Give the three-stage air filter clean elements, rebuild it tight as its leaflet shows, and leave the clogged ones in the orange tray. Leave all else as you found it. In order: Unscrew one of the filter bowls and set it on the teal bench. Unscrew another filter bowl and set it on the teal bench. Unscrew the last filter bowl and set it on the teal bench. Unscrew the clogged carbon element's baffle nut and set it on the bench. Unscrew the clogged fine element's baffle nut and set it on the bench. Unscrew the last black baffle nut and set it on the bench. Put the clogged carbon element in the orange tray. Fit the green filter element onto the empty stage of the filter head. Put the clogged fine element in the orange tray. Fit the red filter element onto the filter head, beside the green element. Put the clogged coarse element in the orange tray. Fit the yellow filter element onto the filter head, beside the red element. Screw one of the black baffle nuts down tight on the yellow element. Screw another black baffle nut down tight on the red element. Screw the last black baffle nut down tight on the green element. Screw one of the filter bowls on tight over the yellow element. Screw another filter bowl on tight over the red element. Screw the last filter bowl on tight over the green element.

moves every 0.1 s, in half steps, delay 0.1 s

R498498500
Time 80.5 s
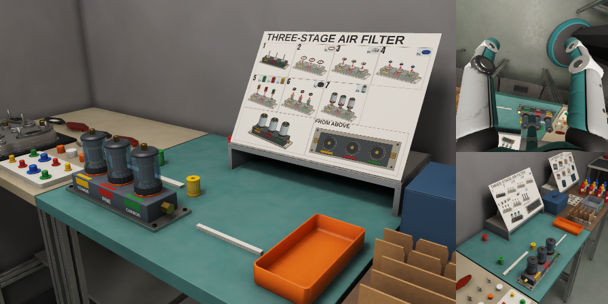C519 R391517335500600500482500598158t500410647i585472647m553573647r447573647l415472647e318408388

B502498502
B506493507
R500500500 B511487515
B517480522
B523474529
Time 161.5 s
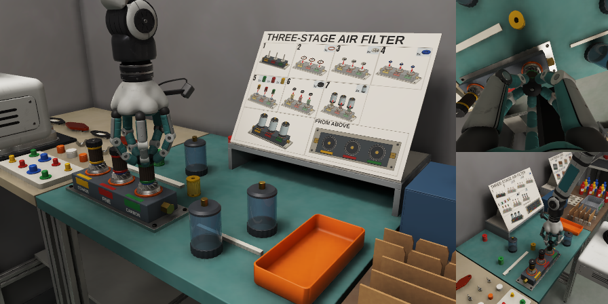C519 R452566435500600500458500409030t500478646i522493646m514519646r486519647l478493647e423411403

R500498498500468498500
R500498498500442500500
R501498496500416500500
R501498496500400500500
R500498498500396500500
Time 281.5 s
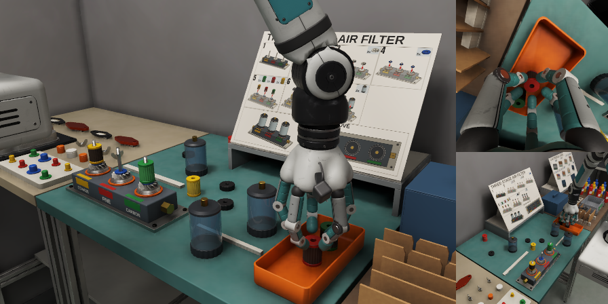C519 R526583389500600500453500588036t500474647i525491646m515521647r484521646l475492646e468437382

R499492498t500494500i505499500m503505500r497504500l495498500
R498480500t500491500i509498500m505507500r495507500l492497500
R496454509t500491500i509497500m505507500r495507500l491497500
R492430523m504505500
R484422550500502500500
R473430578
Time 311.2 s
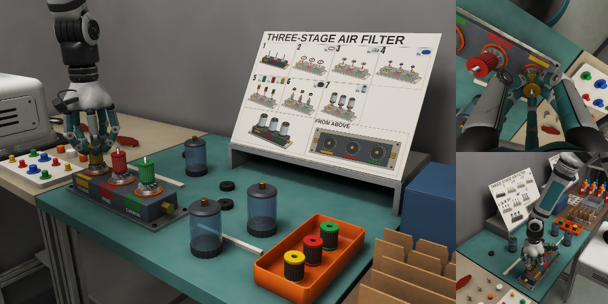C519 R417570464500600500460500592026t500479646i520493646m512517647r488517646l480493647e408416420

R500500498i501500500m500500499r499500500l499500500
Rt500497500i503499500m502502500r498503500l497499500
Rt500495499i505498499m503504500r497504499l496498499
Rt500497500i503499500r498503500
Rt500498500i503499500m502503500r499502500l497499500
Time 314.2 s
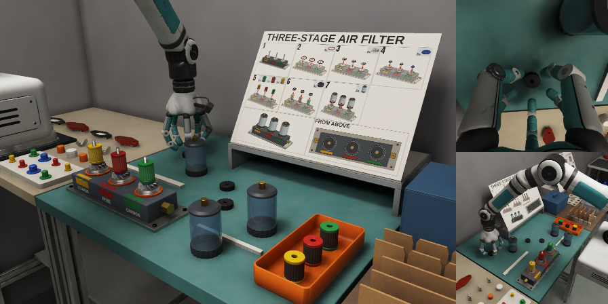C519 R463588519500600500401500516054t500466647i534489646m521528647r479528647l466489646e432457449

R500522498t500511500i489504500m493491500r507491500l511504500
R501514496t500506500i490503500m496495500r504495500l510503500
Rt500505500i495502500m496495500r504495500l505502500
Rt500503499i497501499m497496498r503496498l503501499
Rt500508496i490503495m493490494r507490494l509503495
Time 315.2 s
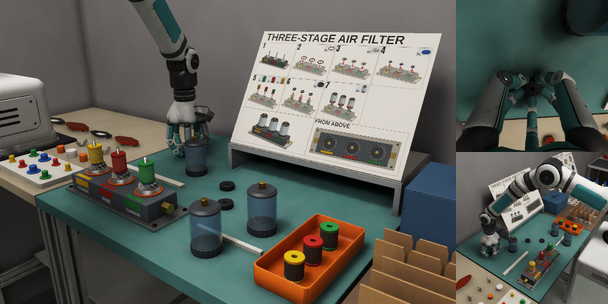C519 R463593519500600500401500517029t500478647i521493646m514519647r487519647l479493646e433460451

R499498496
hold
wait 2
R500490498
R497480495500496500500
R486458482500486500500
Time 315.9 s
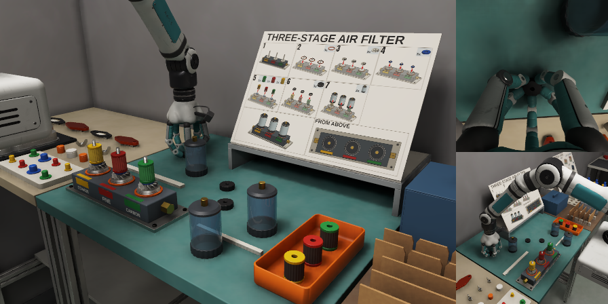C519 R463593518500600500401500517029t500478647i521493646m514519647r487519647l479493646e432460451

R471438466500474500500
R454426444500462500500
R438428425500452500500
R430434417500448502500
R426438414500448502500
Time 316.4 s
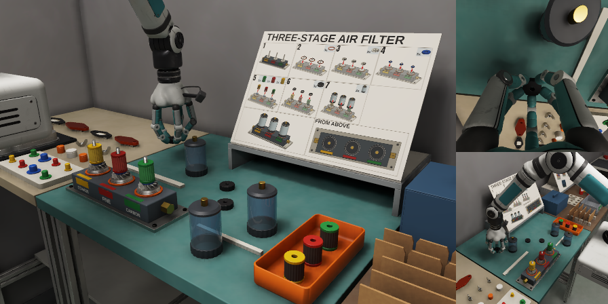C519 R453577507501600500401501488029t500478646i521493646m513519646r486518647l479493646e426440442

R427442412500448500500
R425446412498448500500
R423448409498448501500
R423452409498448501500
R427462412498448501500
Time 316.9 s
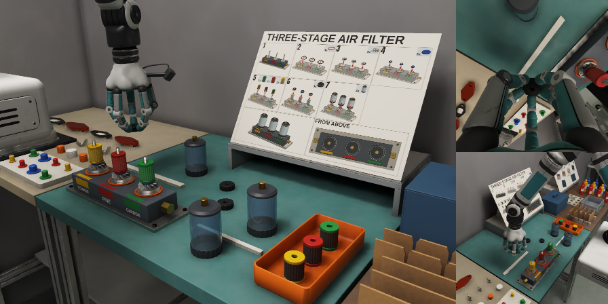C519 R433562483501600501418501442029t500478646i521493646m513519646r486518647l479493646e414418423

R433474420498450501500
R449496440500458502500
R466516461500468502500
R484522480498482501500
R496518493
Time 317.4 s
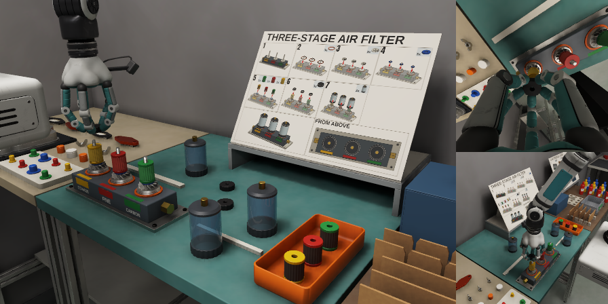C519 R417558465500600500449500414029t500478646i521493646m513519646r486518647l479493646e406410410

R500510498
hold
Rm490484491r512485490l517506490
hold
hold
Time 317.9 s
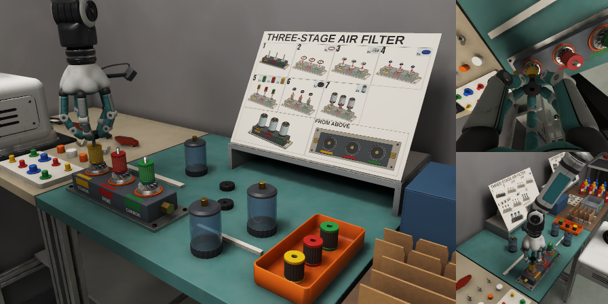C519 R417561464500600499451499413029t500478646i521493646m513519646r486518647l479493646e406411412

R501500496
R503504497
R502508499
R500510498
R499506498
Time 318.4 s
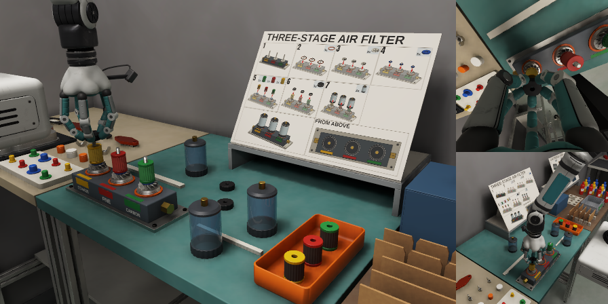C519 R417562464500600499451499413029t500479646i521493646m514519647r487519647l479493646e406412413

R500504498
hold
R501500496
hold
hold
R500502498
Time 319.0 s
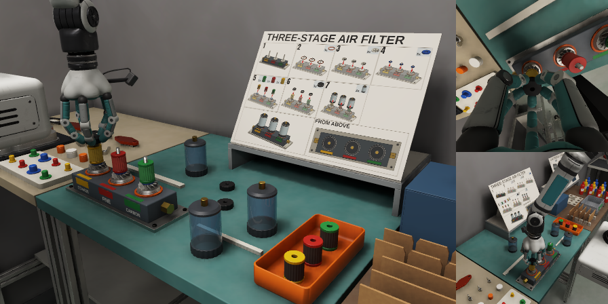C519 R417564464500600499451499413029t500479646i521493646m514519647r487519647l479493646e407413414

R500504498502506500500
R500504498502520500500
R501502496500536500500
R500502498500564500500
R500502498500590500500i484506491m488485490l518504490
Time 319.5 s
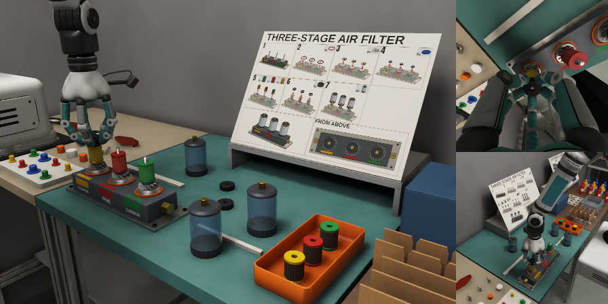C519 R417564464500600500439500421029t500478646i521493646m514518647r487519647l479494646e407413415

R500502498500602500500
R499502498500606500500
R499502498500606498500
R500502498500604500500
R500502498500604500500
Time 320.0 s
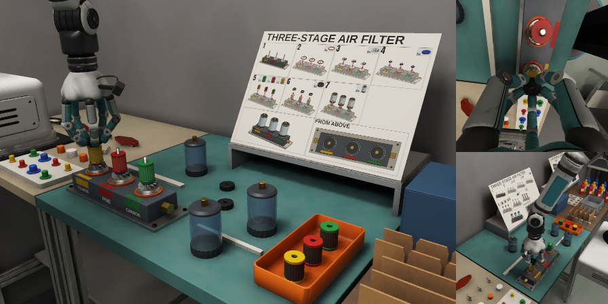C519 R417565464500600500400500501029t500478646i521493646m514518646r487518646l479493646e407413415

R500502498500606500500
R500502498500606500500
R500502498500604500500
R500502498500604500500
R500502498502606500500
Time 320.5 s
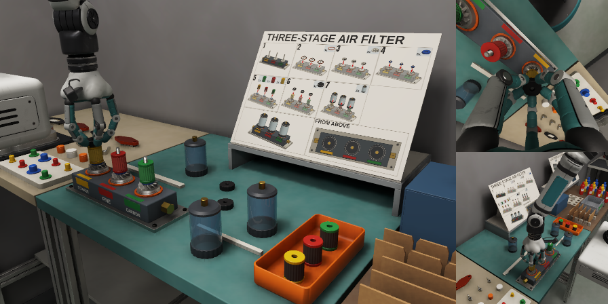C519 R417565464500600500446500584029t500478647i521493646m514518646r487518646l479493646e407413415

R500502498502606500500
R500502498500604500500
R500502500500604500500
R500502500500606500500
R500502498500606500500
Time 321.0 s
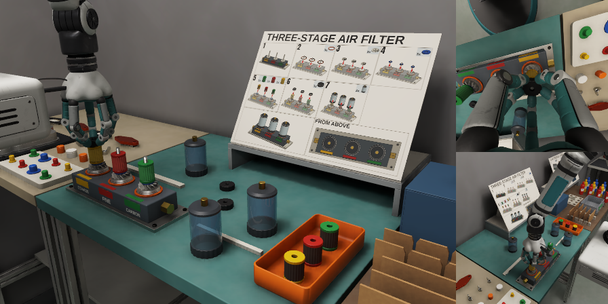C519 R417565464500600500540500592029t500478647i521493646m513518646r487518646l479493646e407413415

R500502498500604500500
R500502498502604500500
R500502498502606500500
R500502498500606500500
R500502498500606500500
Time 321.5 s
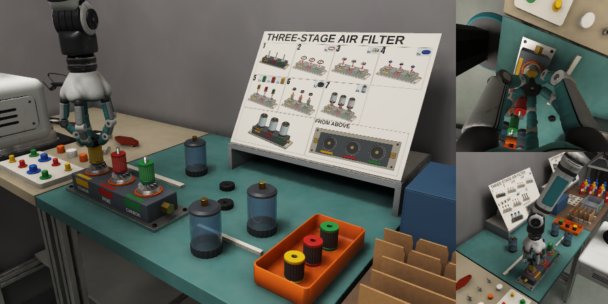C519 R417565464500600500599500516029t500478646i521493646m513518646r487518646l479493646e407413415

R500502498500604500500
R500502498500604500500
R500502498500606500500
R500502498502606500500
R500502498502604500500
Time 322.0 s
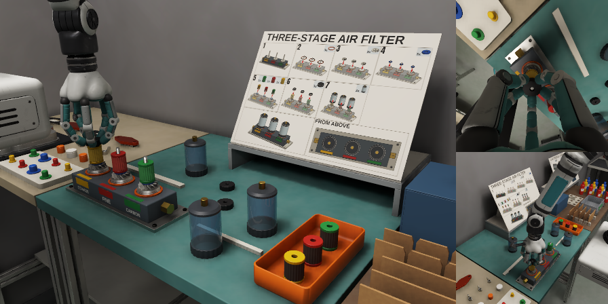C519 R417565464500600500568500427029t500478646i521493646m513518646r487518646l479493646e407413416

R500502498500598500500m490485491l517506490
R500502498500562500500
R500502498500522500500
hold
hold
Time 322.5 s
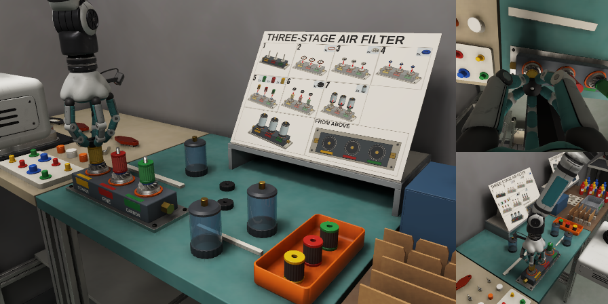C519 R417565464500600500508500400029t500478646i521493646m514518646r487518646l479493646e407413415

R500498498
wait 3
R500500498500498500500t500508496i490504495m493491495r506490495l511503495
R500502498500496500500t500501499i498501499m499498499r501498499l502501499
R501502496500494500500t500499500i501500500m501500500r500501500l499500500
R501502496500494500500
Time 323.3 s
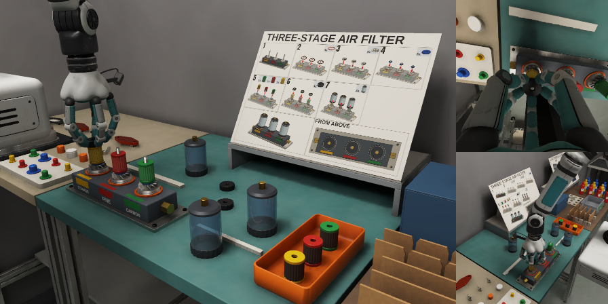C519 R417565464500600500510500400031t500477646i522493646m514519647r486519647l478493646e407413416

R501502496500494500500t500499500m501500500r500501500
R501502496500486500500i501500500m501501500l499500500
R501500496502452500500t500496500i504498500m502503500r498503500l496499500
R501498496502414500500t500494500i505498500m502504500r497504500l495498500
R500498498500398500500r498503500
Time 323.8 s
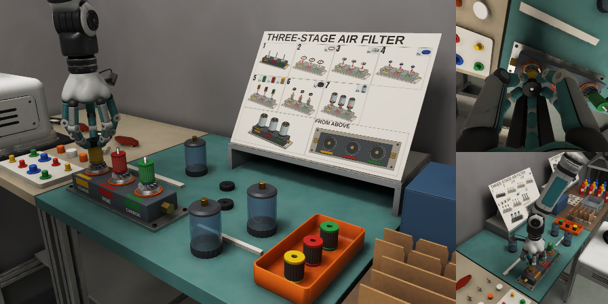C519 R417565464500600500537500407037t500474647i525492646m516521647r485521647l475492646e407413416

R500498498500396500500t500498500i502500500l498499500
R499498498500396500500
R501498496500396500500t500501500
R501498496500396500500
R500498498500396500500
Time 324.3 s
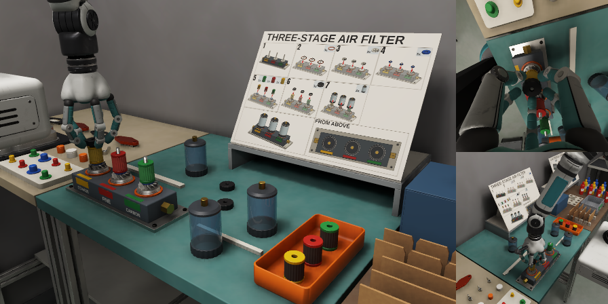C519 R417565464500600500598500480042t500471647i528491646m517524647r483523647l472491646e407413416

R500498498500396500500
R500498498500394500500
R500498498500394500500
R500498498500396500500
R501498496500396500500
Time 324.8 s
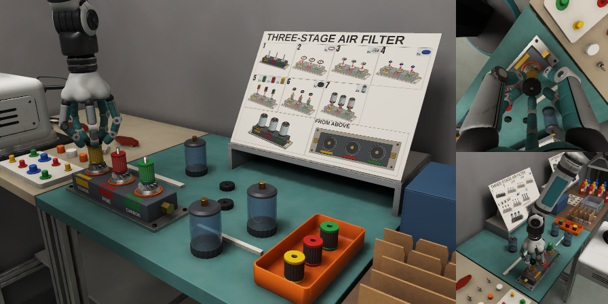C519 R417565464500600500570500572042t500471647i528491646m517524647r483524647l472491646e407413416

R499498496500396500500
R499498498500396500500
R500498498500396500500
R500500498500396500500
R500500498500396500500
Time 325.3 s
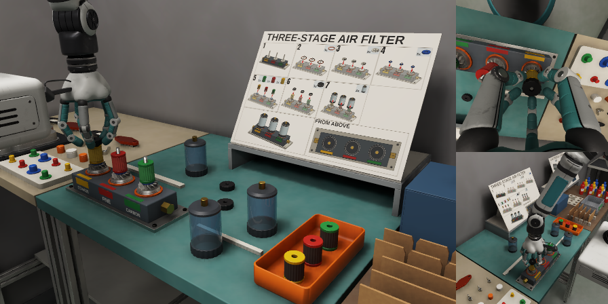C519 R417565464500600500478500598042t500471647i528491646m517524647r483524647l472491646e407413415

R501498496500396500500
R501498496500396500500
R500498498500394500500
R500498498500394500500
R500498498500396500500
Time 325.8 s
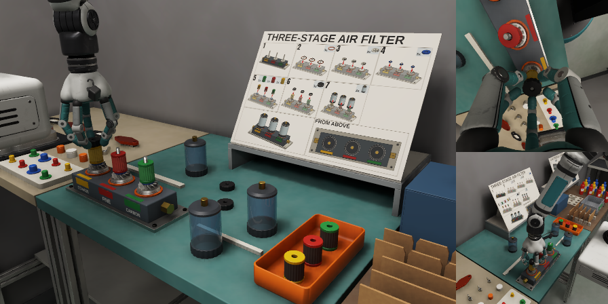C519 R417565464500600500406500534042t500471647i528491646m517524647r483524647l472491646e407413416

R501498496502396500500
R501498496502396500500
R500498498500396500500
R499498498500422500500
R499498498500466500500
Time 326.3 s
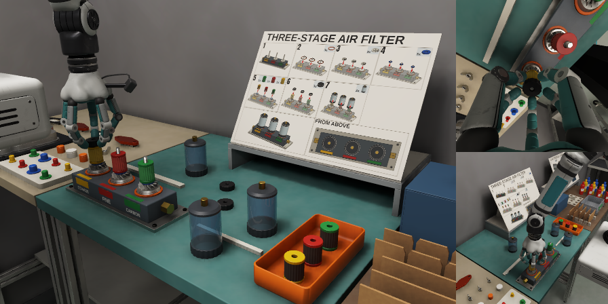C519 R417565464500600500419500442042t500471647i528491646m517524647r483524647l472491646e407413416

hold
hold
R501498496500504500500t500502500i499500500m498498500r501498500l501501500
R501498496500508500500t500505500i495501500m497495500r503495500l505502500
R500498498502510500500t500505500i492502500m497495500l508503500
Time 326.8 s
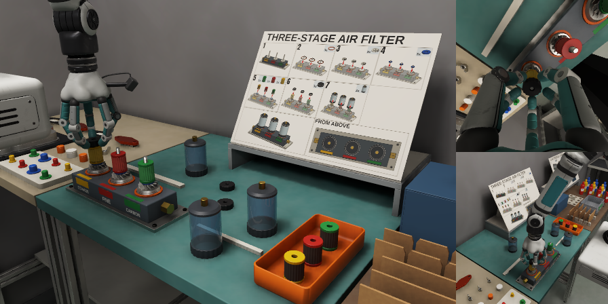C519 R417565464500600499422499437040t500472647i527491646m516523647r484523647l473491646e407413416

R500498498502512500500t500505500i496501500m497495500r503495500l504501500
R501498496500522500500t500501500m496495500r503496500l505502500
R501500496500538500500t500504498i495502498m496495497r504495497l505501498
R500500498500564500500t500508496i489504495m492491494r507490494l512503494
R500500498500590500500t500513494i484506491m489487490r510485490l517504490
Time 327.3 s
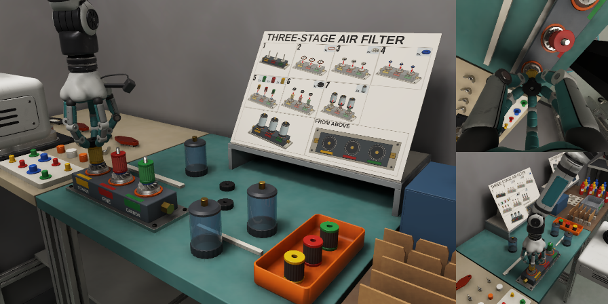C519 R417565464500600500409500459031t500476647i523492647m514518647r487519647l477493647e407413415

R500498498500602500500t500511494i486505492m490488491r509487491l515504491
R501498496500604500500t500512494i484506492m489487491r509485491l516504491
R501498496500602500500i484506492m488486491r509485491l517504491
R500498498500602500500i484506491
R500498498500604500500
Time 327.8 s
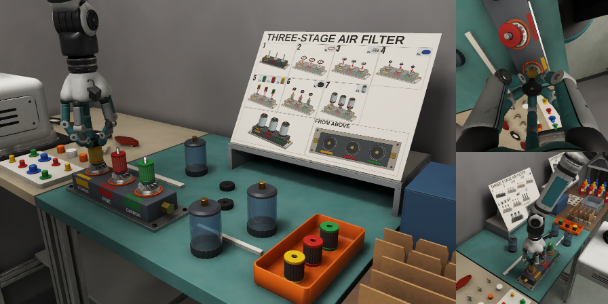C519 R417565464500600500414500551029t500477646i522493646m514518646r487518646l478494646e407413416

R501498496500604500500
R501498496500604500500
R500498498500604500500
R500498498500602500500
R501498496500602500500
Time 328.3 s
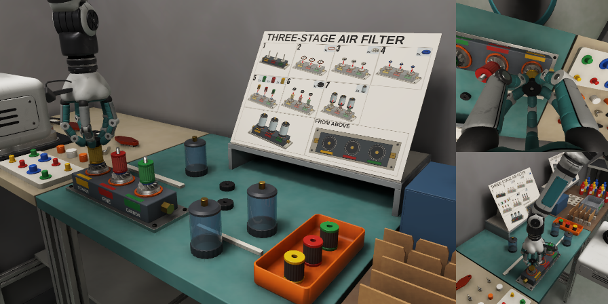C519 R417565464500600500495500600029t500477646i521493646m514518646r487518646l478493646e407413416

R501498496502604500500
R501498496502604500500m488487490r509484490l517503491
R500498498500604500500
R499498498500604500500
R499498498500602500500
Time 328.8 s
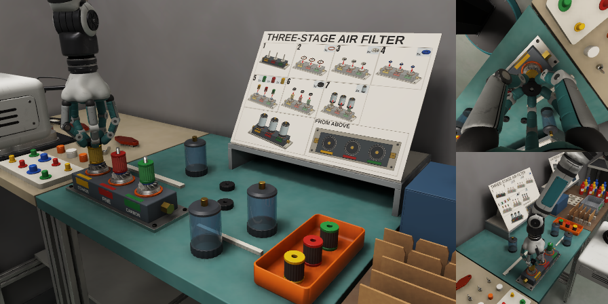C519 R417565464500600500580500560029t500477646i521493646m513518646r487518646l478493646e407413416

R501498496500602500500
R501498496500604500500
R499498498502604500500
R499498498502602500500
R500496498500602500500
